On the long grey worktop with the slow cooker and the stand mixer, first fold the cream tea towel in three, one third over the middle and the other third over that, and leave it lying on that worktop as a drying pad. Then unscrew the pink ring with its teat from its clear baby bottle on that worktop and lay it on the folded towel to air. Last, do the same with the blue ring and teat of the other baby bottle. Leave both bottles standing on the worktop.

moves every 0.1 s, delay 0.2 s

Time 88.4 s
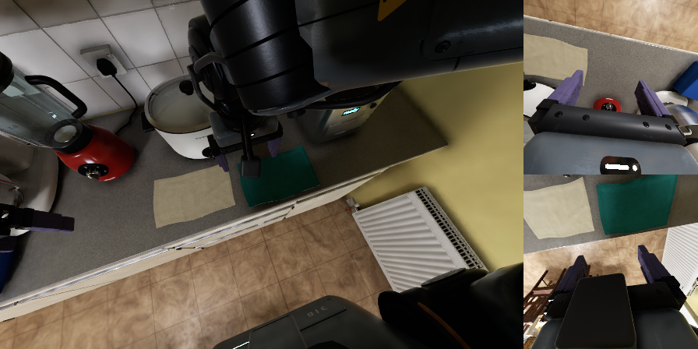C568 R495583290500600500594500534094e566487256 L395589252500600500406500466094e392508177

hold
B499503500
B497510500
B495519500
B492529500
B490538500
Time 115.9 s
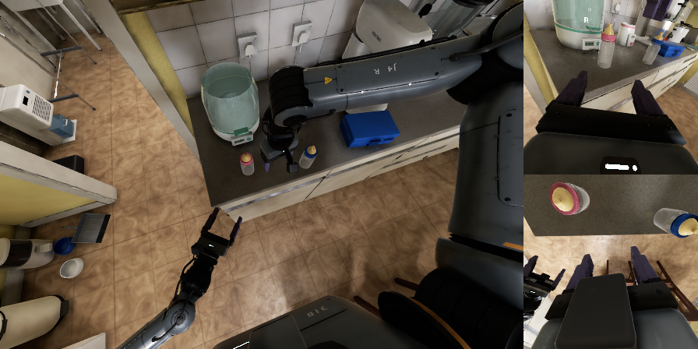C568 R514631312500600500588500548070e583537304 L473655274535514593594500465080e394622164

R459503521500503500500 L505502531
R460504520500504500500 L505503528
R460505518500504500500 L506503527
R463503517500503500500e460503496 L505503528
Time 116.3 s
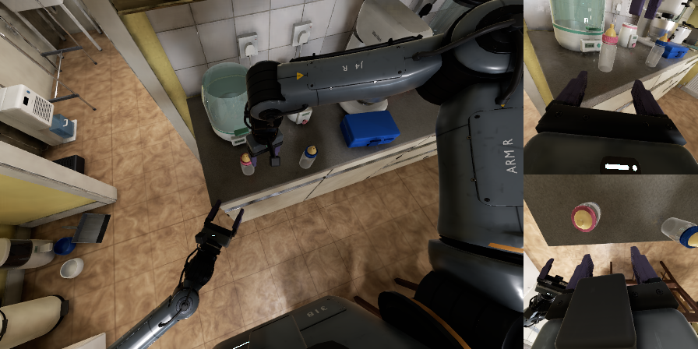C568 R499632319500600500590500544070e565540306 L475656285534514593594500465080e398628171

R477502511501502500500 L506503529
R492500505 L506503528
L507503527500501500500
R500500500 L508503527
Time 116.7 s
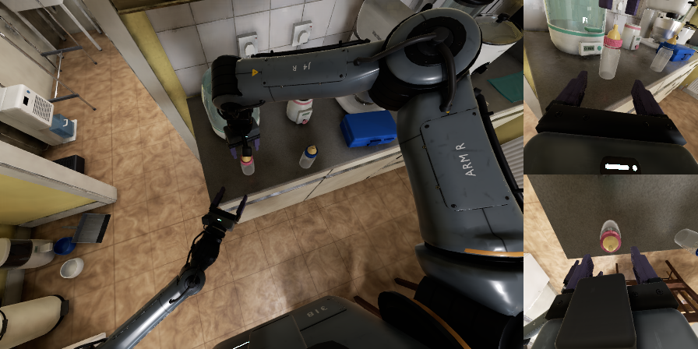C568 R486633324500600500591500541070e554541304 L477657297534514593594500465080e402633181

L508503527
L508503524
L505502515
L502501505
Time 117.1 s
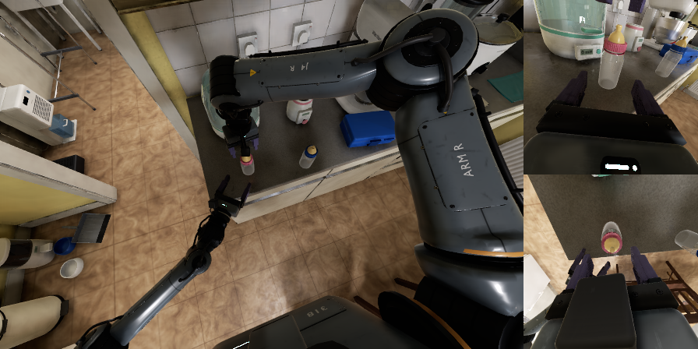C568 R486633325500600500591500540070e554541304 L481659309535514593593500464080e407636190

hold
hold
hold
R501510500 L506502515
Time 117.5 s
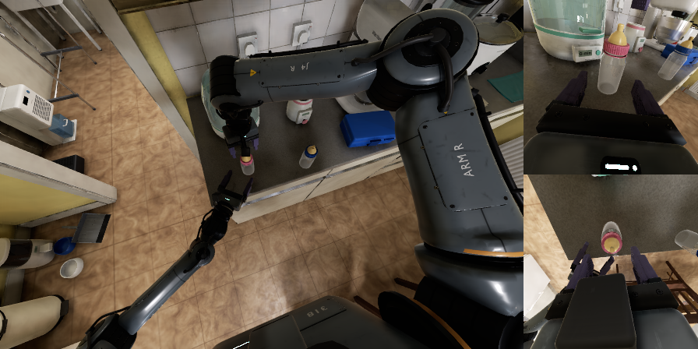C568 R486633325500600500591500541070e554541304 L482659312535514593593500464080e408636191

R501520499 L512505529
R502522499 L515504534
R501520499 L513505530
R500517499 L510504524
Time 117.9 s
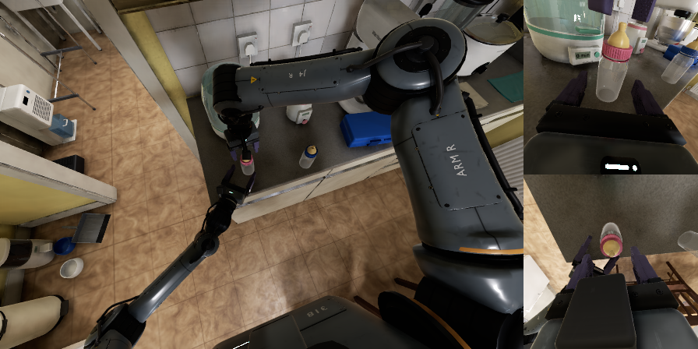C568 R487640324500600500591500540070e553545305 L486661322535513593593500464080e414639199

R500515500 L508503519500500500460
R500513500 L504502511500500500460
R500512500 L501501504499500500460
R500507500
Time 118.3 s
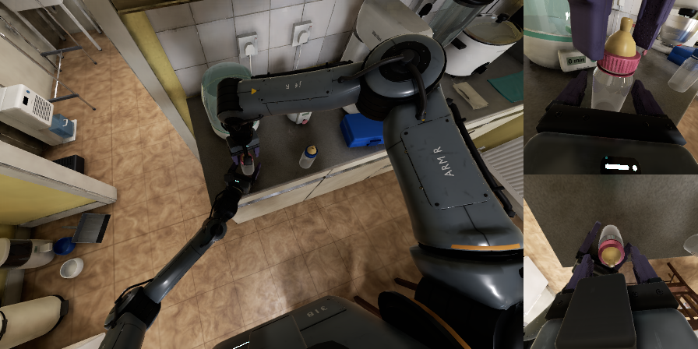C568 R487647324500600500591500541070e553549306 L489662331535513593593500464080e419639207

R500503500 L500499500500500500460
L501500500500500500490
L501500500500500500490
L500500500500500500490
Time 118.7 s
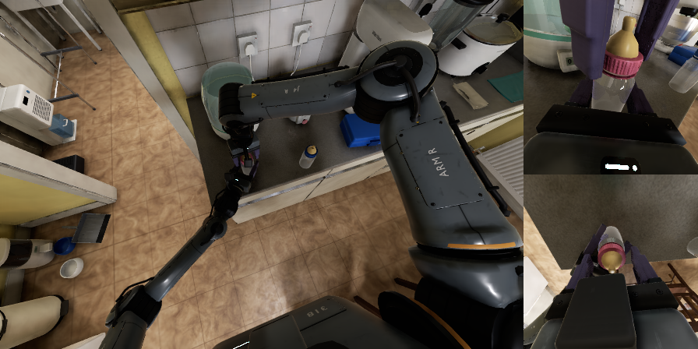C568 R487649324500600500591500541070e553551307 L490662331535514593593500464057e420639207

R500499500500500500460
R500499500500500500460 L500500501
R500500500500500500460
hold
hold
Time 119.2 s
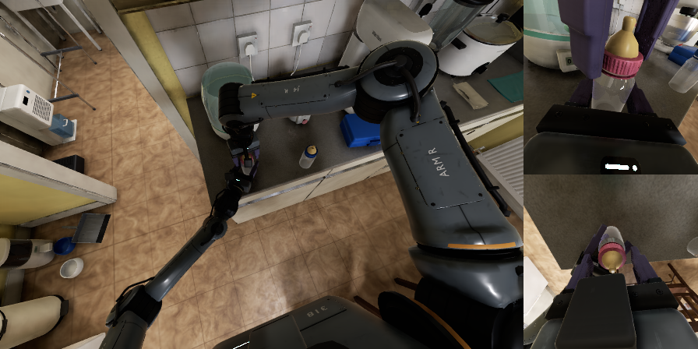C568 R487649324500600500591500541070e553550307 L490662331535514592593500464057e420639207

R500500500500500500460
R499500499499500501460
R499500499499500501490
R499500499500500500490
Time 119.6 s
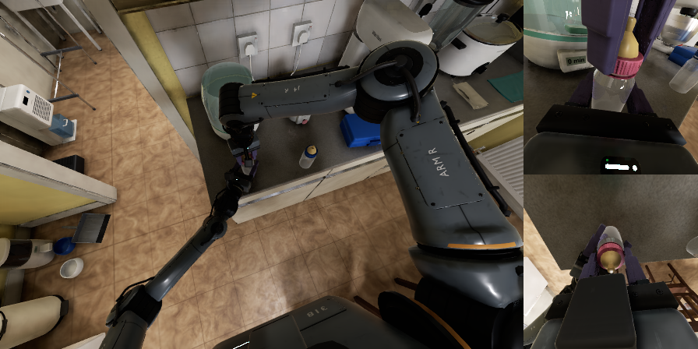C568 R487649324500600500591499540046e553550307 L489662331535514593594500465057e420639207

R498500499500500500490
hold
R499500499
hold
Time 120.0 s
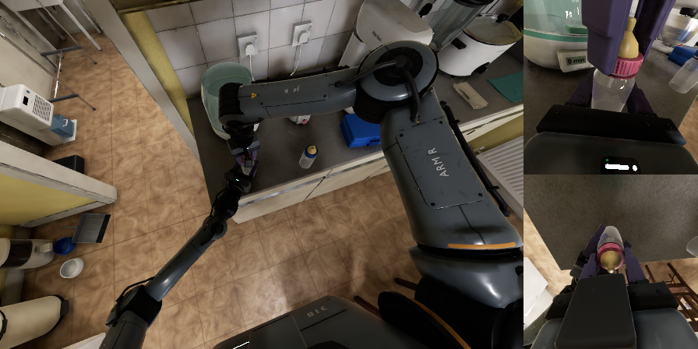C568 R487649324501600500592499540046e552550307 L489662331535514593593499465057e420639207

hold
hold
R499500499499476501500e497492498
R499500499499452501500
R498500497499442500500e493484495 L502500501500501500500
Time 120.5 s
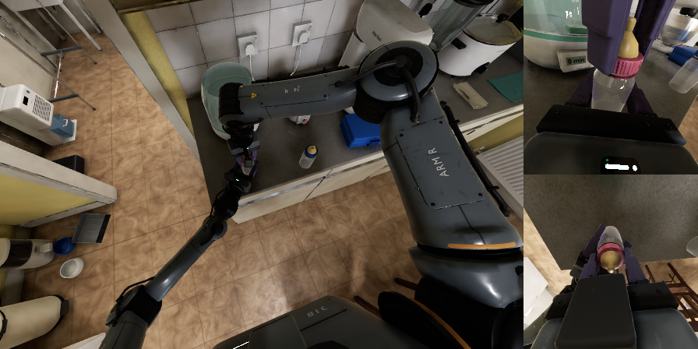C568 R487649325500600501586499552046e552549306 L489662331534514593594500466056e420640207

R498500496499440500500
R498500496498440500500 L503500501
R497500496498441500500
R497500496498442501500e499498499
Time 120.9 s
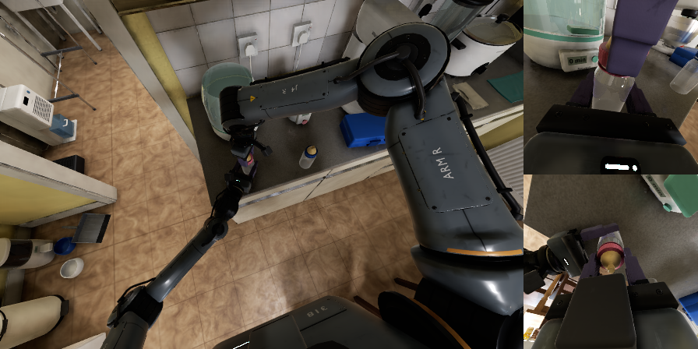C568 R488649325501600501516499599046e550543304 L489662331535513593594499465055e420640206

R497500496498443501500e501503501
R498500496498443500500e500501500
R498500496498442500500e500500500
R498500496498442500500e499500500
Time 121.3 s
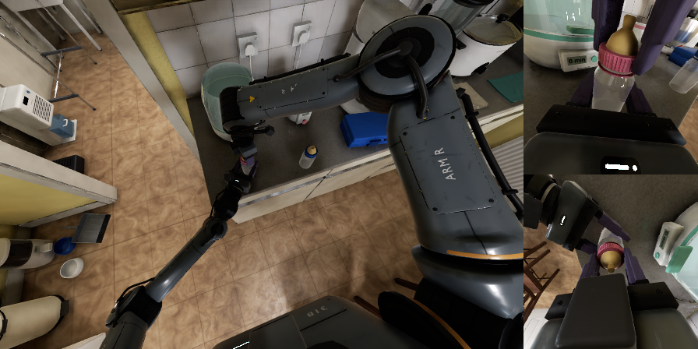C568 R488649325501600502435499576046e549542304 L489662331535513593594499465055e420640206

R498500496498443500500e500500500
R498500495498443500500e500501500
R498500495498443500500e500500500
R498500496498443500500e500499500
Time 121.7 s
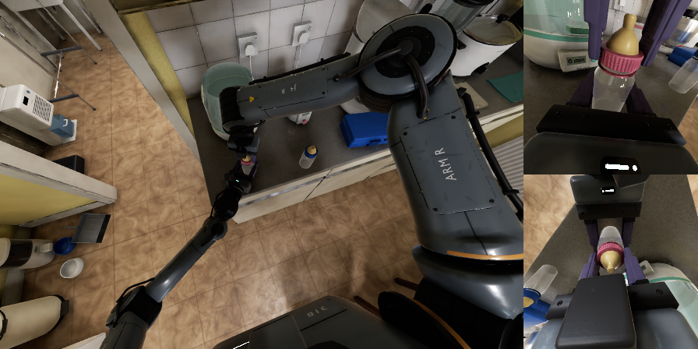C568 R487648325500600502400500500046e549541303 L489662330535513593594499465055e420640206

R498500496498442500500e501502501
R499500496498442500500e501502501
R499500496498443500500e500500500
R499500496498443500500e500501500
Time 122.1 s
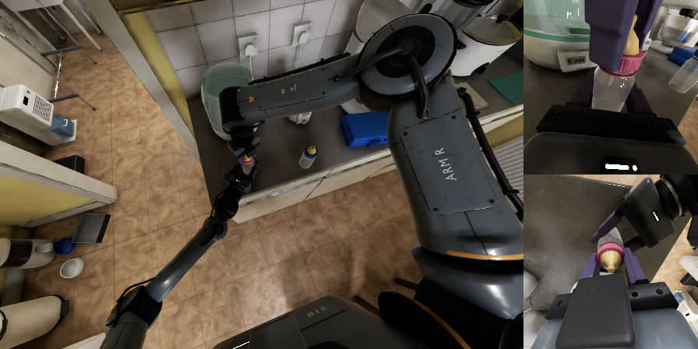C568 R487648325500600502435502424046e549542304 L489662330535513593594500465055e420640207

R499500497498443500500e499498499
R499500497498443500500e499498499
R499500497498443500500e501502501
R499500497498443500500e501502501
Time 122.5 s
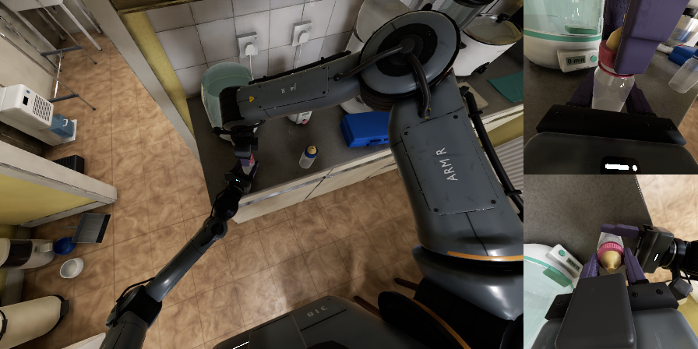C568 R487648325500600501516501401046e549540303 L490662331535514593594500465055e420640207

R499499497498447500500e500500500
R498497497499467500500
R499496498499488501500
R499497498
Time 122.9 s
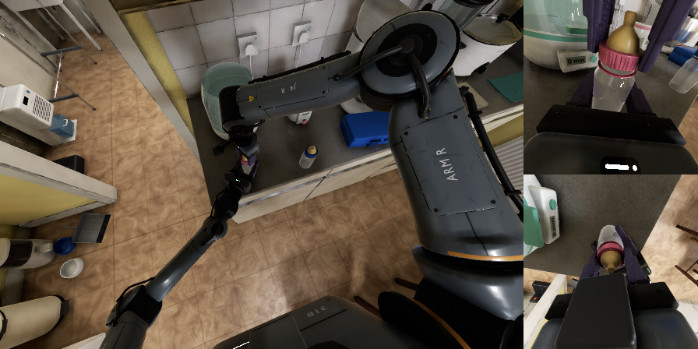C568 R487648325501600501576500435046e549540303 L490662331535513593594500465055e420640207

hold
hold
R499490499
R499481499500501500500 L500501501500500500525
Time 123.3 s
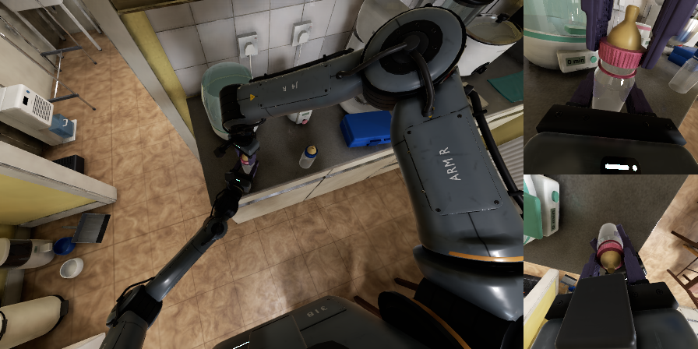C568 R487647324500600500577500437046e549540303 L490662331535513593594500465055e420640207

R502477500500508500500
R506478501500518499500 L500501499
R511478502500532500500
R516480503500543500500 L499500499
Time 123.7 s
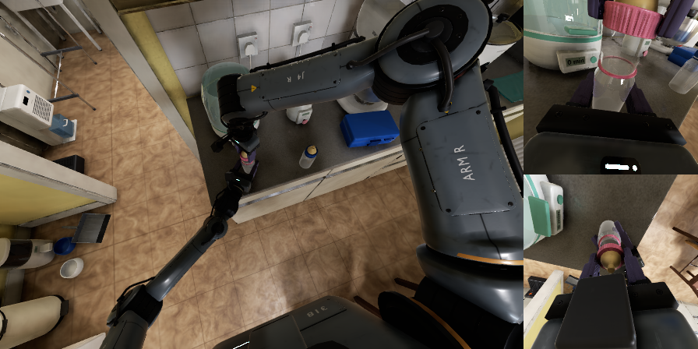C568 R488638324500600500568500427046e552535302 L490662331535513593594500465059e420640207

R520485504500547500500 L499499499
R522491504499548500500
R525497504499549500500 L500500498
R527500505500548499500 L499499494
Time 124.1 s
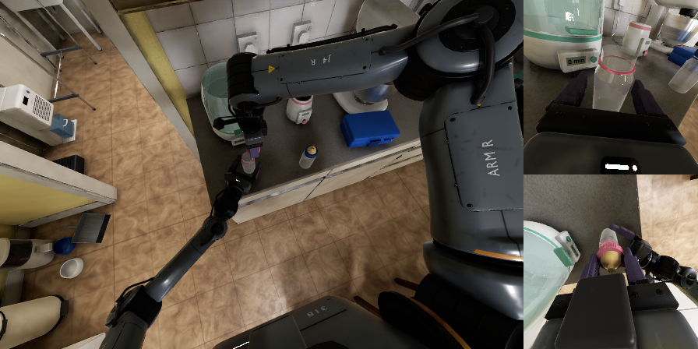C568 R497631326499600500505500400046e563536304 L489662331535513593594500465080e419639207

R527500505500548499500e526505502 L492497480
R527500504500548500500e525499499 L486495465
R527500504500549500500e524498498 L484495458
R528500505500549500500e525502498 L484495458
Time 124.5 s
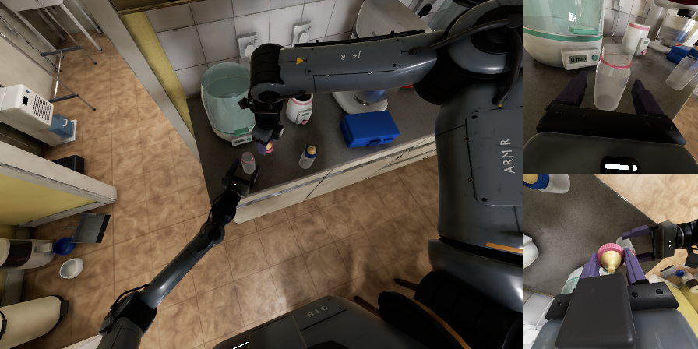C568 R509631328500600500436500424046e575538305 L486661322535514593594500465080e414639199

R528500505500548499500e524501497 L484494459500500500500
R527501504500548499500e522499496 L484494459
R526500505500548500500e523501496 L484495459
R527500505500548500500e524505496 L485495459
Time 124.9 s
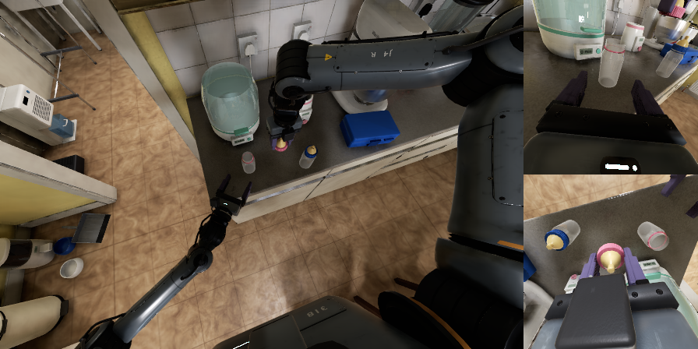C568 R521631330500600500401500488046e586539304 L479658303535514593594500465080e404634184

R527500504500549500500e522501494 L485495459
R527500504500549500500e521499493 L484495458
R527500505500548499500e521503494 L484495459
R528500505500548499500e522507494 L485496462
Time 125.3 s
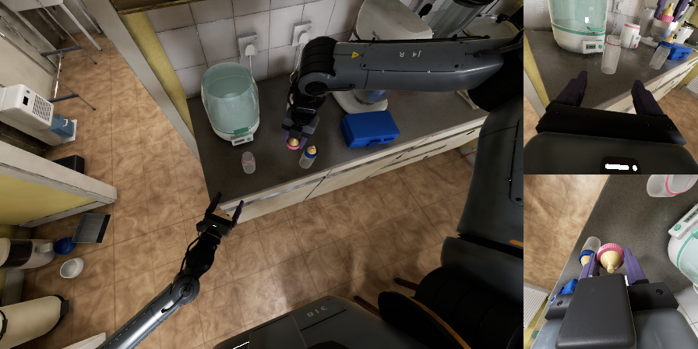C568 R533631332500600500419499559046e596539301 L472656284535514593594500465080e395625170

R528500505500549500500e522505492 L491497477
R525500504500545500500e518498491 L498499493
R516499504500527500500e510496494
R505500502500509500500
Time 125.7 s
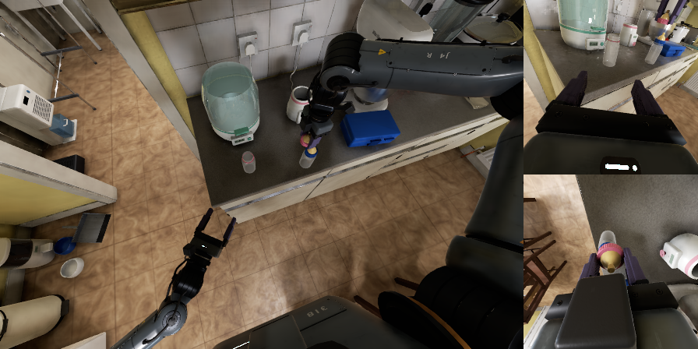C568 R545631334500600500479500598046e605541298 L468654273535514593594500465080e390618163

R500501500
R499500500500500500500
hold
B500497500
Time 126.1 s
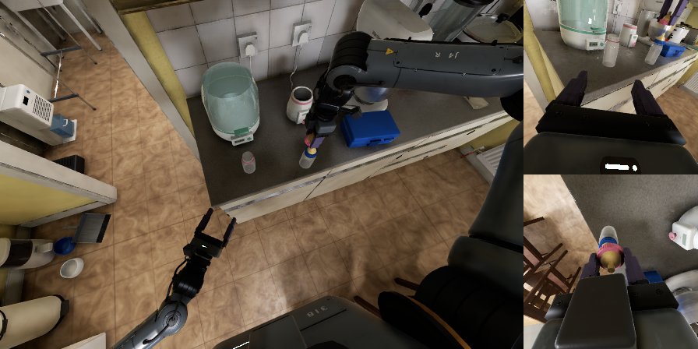C568 R546631335500600500487500599046e606540298 L468655273535514593594500465080e391618163

B500493500
B500488500
B500484500
B500479500
B500475500
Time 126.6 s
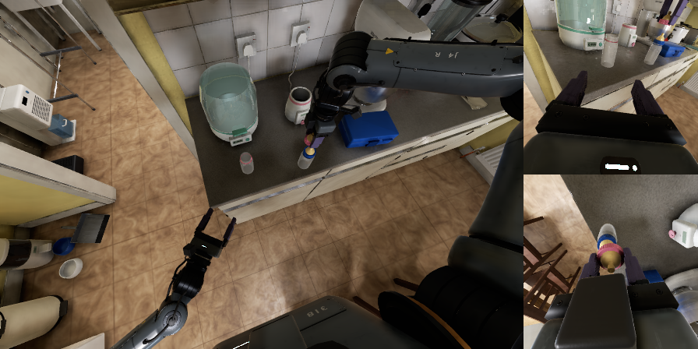C568 R546631335500600500487500599046e607540298 L468655273535514593594500465080e392618163

B500470500
B500466500
B500462500
B500458500
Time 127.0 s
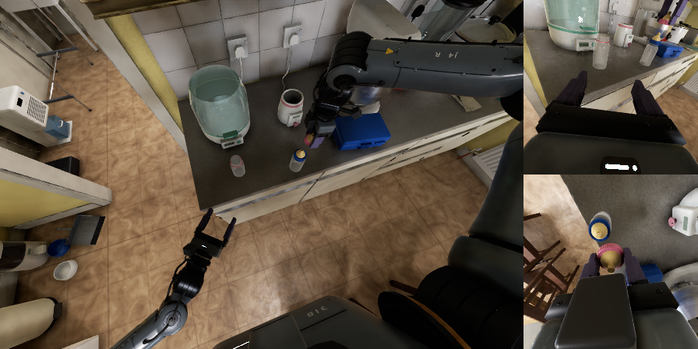C568 R546631335500600500487500599046e608540298 L468655274535514593594500465080e393618164

B500454500
B500450500
B500447500
B500444500
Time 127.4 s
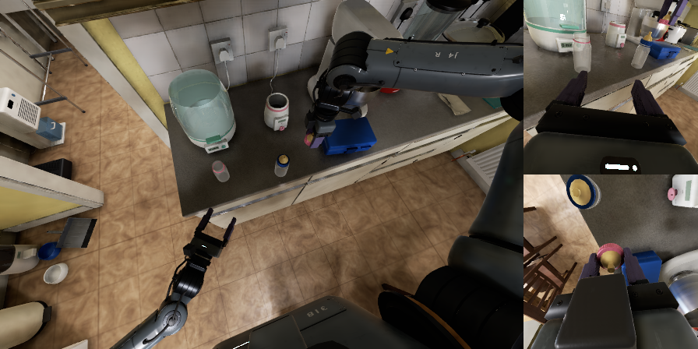C568 R546631335500600500487500599046e609540299 L468655274535514593594500465080e393618164

B500441500
B500438500
B500436500
B500434500
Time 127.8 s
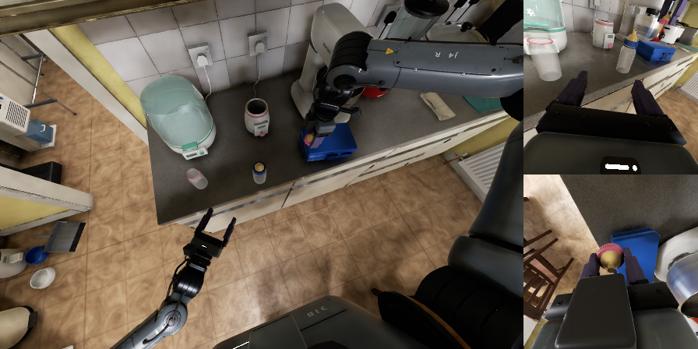C568 R546631335500600500487500599046e609540299 L468655274535514593594500465080e394618164

B500432500
B500431500
B500429500
B500428500
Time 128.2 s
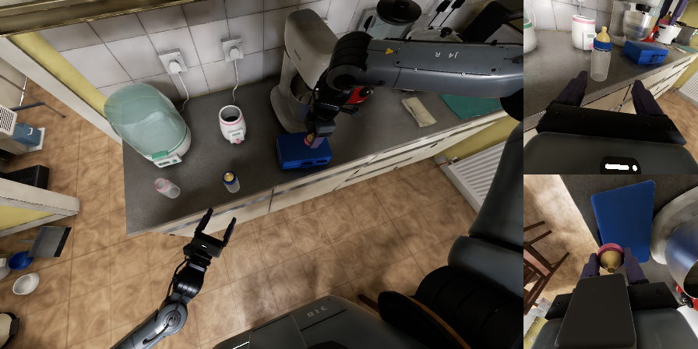C568 R546631335500600500487500599046e610540299 L468655274535514593594500465080e394618164

B500427500
B500427500
B500427500
B500427500
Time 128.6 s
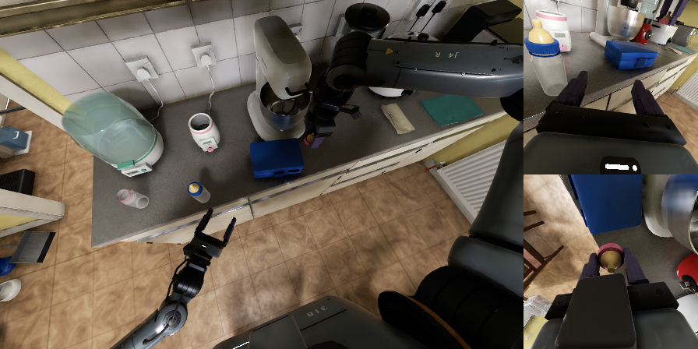C568 R546631335500600500487500599046e610540299 L468655274535514593594500465080e394618164

B500427500
B500428499
B500430499
B500431500
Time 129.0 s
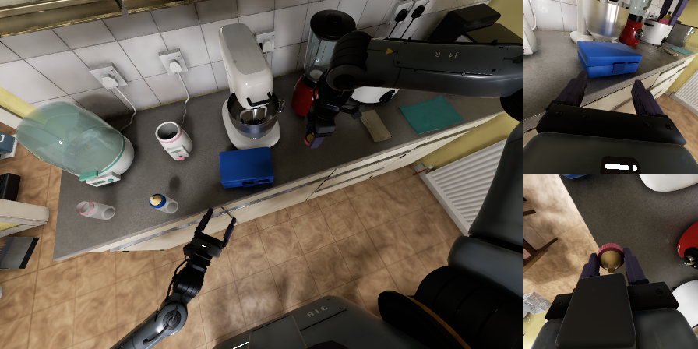C568 R546631335500600500487500599046e610540299 L468655274535514593594500465080e394618164

B500433500
B500435500
B500437500
B500440500
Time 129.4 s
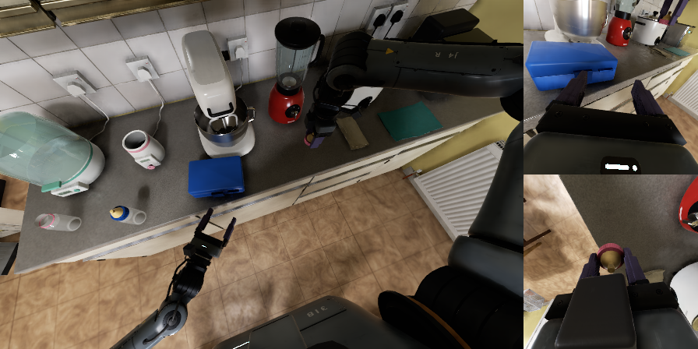C568 R546631335500600500487500599046e609540299 L468655274535514593594500465080e394618164

B500442500
B500445500
B500449500
B500452500
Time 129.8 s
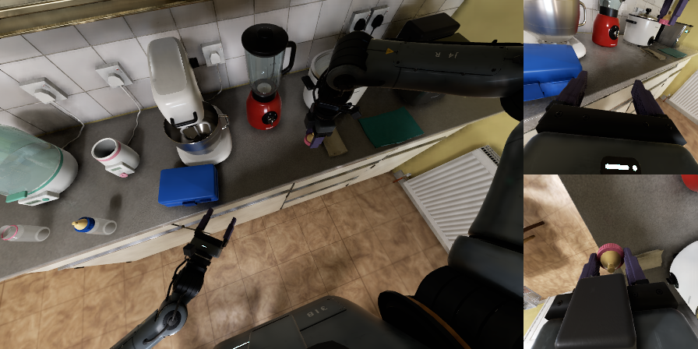C568 R546631335500600500487500599046e609540299 L468655274535514593594500465080e393618164

B500456500
B500460500
B500464500
B500468500
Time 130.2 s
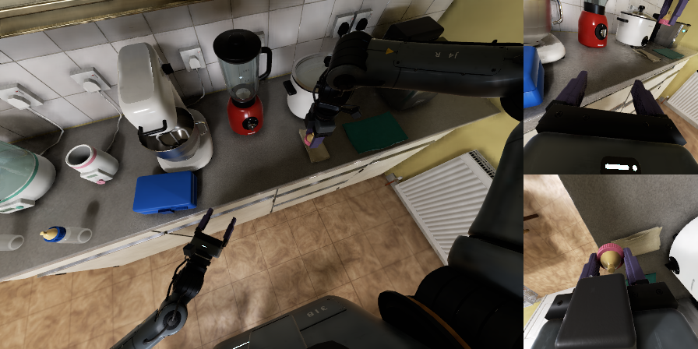C568 R546631335500600500487500599046e608540298 L468655274535514593594500465080e392618163

B500472500
B500477500
B500481500
B500486500
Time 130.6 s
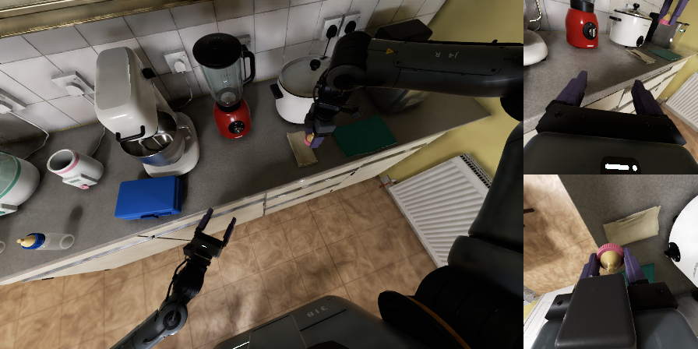C568 R546631335500600500487500599046e607540298 L468655274535514593594500465080e392618163

B500491500
B500496500
hold
hold
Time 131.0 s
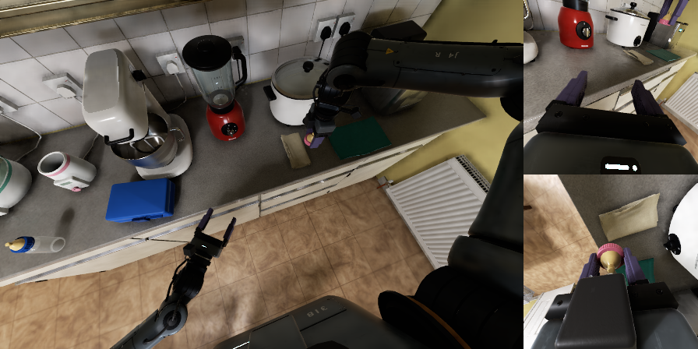C568 R546631335500600500487500599046e606540298 L468655274535514593594500465080e391618163

hold
hold
R496512512500519500500
R491523524500539500500
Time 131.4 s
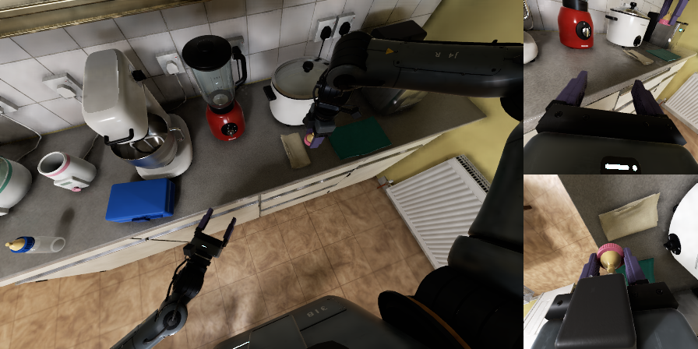C568 R546631335500600500487500599046e606540298 L468655274535514593594500465080e391618163

R489527527500545500500
R489527527501545500500e477518513
R490528527501545500500e476519512
R490527527500545500500e476521511
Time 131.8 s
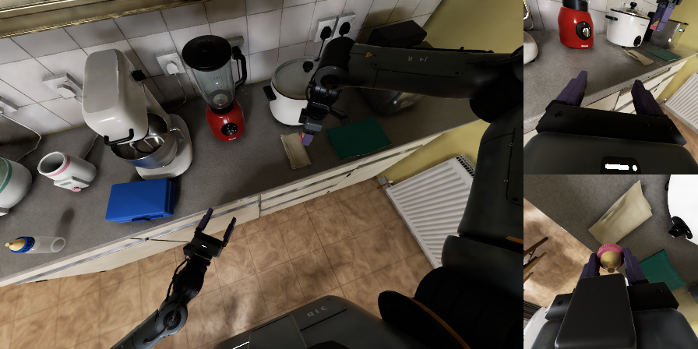C568 R542641344500600500542500591046e597548304 L468655274535514593594500465080e391618163

R490527526500545500500
R490527525501542500500
R493531517501529500500
R497534510501515500500
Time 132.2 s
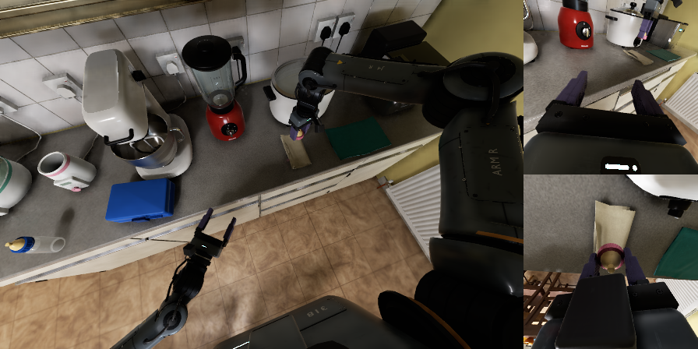C568 R538653356500600499590500543046e585559308 L468655274535514593594500465080e391618163

R499533504
R500529501500501500500
R500521500
R500514500
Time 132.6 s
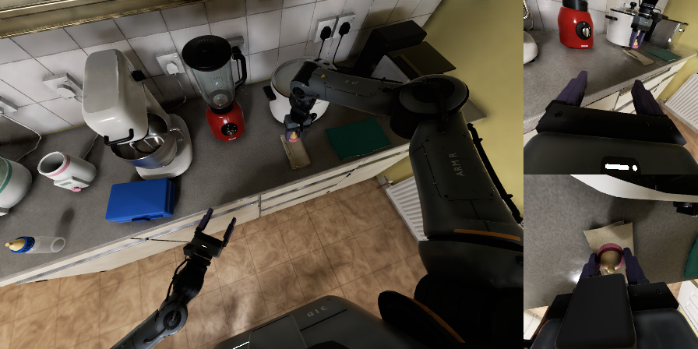C568 R536667360500600500597500524046e580569309 L468655274535514593594500465080e391618163

R500507500
Re499498500
hold
hold
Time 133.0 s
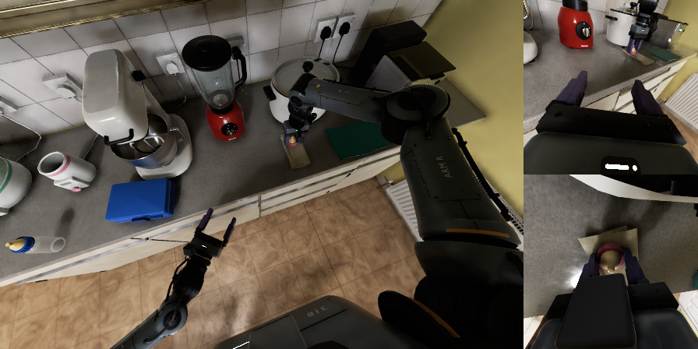C568 R537673360500600500597500523046e579570309 L468655274535514593594500465080e391618163

R500500500500500500514
hold
hold
hold
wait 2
